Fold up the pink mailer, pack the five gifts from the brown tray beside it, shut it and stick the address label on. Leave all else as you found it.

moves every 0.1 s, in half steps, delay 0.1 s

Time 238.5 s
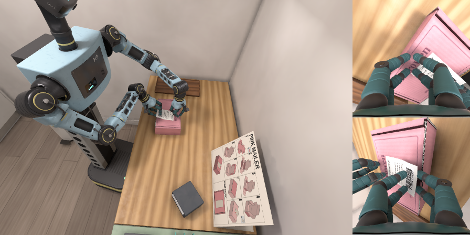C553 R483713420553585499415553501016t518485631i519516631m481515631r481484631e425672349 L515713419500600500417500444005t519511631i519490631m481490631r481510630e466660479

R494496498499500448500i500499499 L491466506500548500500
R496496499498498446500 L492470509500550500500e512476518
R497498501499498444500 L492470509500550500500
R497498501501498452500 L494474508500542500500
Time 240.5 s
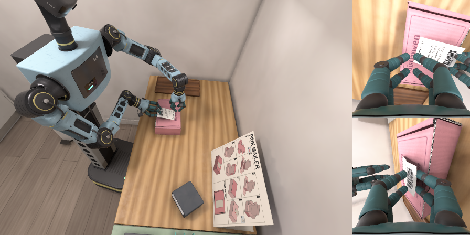C553 R484712419586552499448586500015t518485631i519515631m481515631r481484631e421674345 L513704422500600500401500483006t519512632i519489631m481489631r481511631e469655483

R518478495500496493500i500500499 L486506488500518500500
R526488494501494496500 L486508488500520500500
R525502495500494500500 L485508490500520500500i500498500
R515512496501496506500 L485512490500520500500
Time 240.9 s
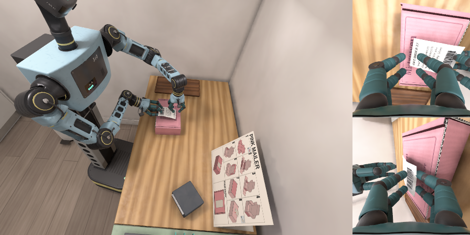C553 R486709419587549501451587499015t518485631i519515631m481515631r481484631e423674344 L512705420500600500400500492022t519519631i519481631m481481631r481519631e469655483

R506516499500498507500 L486528493
R501516498500500507500 L489544495
R498512499500500507500 L491548499
L494542498
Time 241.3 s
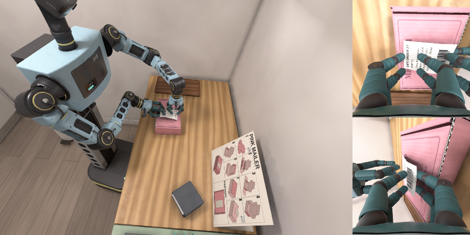C553 R488711419586551502449586498015t518485631i519515630m481515631r481484631e424673344 L510709419500600500400500500023t519520631i519480631m481480631r481520631e468656483

R498502499i500500501 L497534501
R498500499500500500500 L498530499
hold
Lt500501501
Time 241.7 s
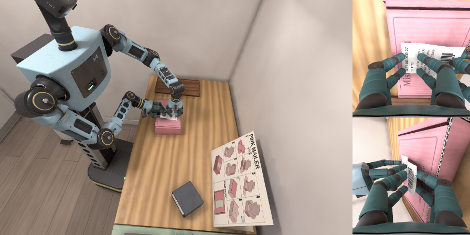C553 R488712419585553502447585498015t518485631i519516631m481515631r481484631e424673344 L510716419500600500400500500023t519519630i519480631m481480631r481519630e467658482

L496508499r500502501
Lt500502501
Lr500502501
L496508499t500502501r500502501
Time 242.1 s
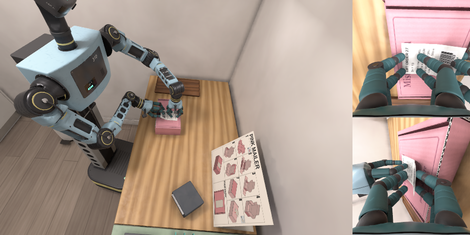C553 R489712419585553502447585498015t518485631i519516632m481515631r481484631e424673344 L510716419500600500400500500022t518519631i519480631m481480631r481519631e466658482

Lt500503501m500499501r500503501
Ri500499499 Li500499501
R498498499501500503500
R501500498500500517500 Lr500503501
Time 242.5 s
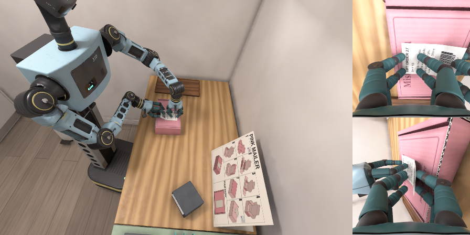C553 R489712419585553502447585498015t518485631i519516632m481515631r481484631e424673344 L510716419500600500400500500022t518519631i519481631m481481631r481519631e467658482

R504504498500500536500
R506504499498500549500 Lt500503501
R503504499499500555500 Li500498501m500498501
R497502501498500552500
